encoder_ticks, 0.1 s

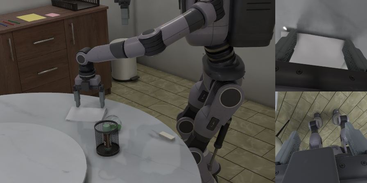R joints 99 3 -78 83 -82 104 -98, 402 29 307, 0 0 -100, 0 -100 0, 94. L joints 71 39 -87 60 -98 75 -75, 544 332 30, -1 0 -100, -99 14 1, 94. Torso joints 374. Camera 272 1851 762, 4 -91 -41, -100 -3 -4
3176,2078,1163,2989,1111,3226,932,94,2857,2487,1057,2736,930,2906,1192,94,374

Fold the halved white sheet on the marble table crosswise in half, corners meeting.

3176,2078,1163,2989,1111,3226,932,94,2841,2479,1056,2714,927,2887,1180,94,374
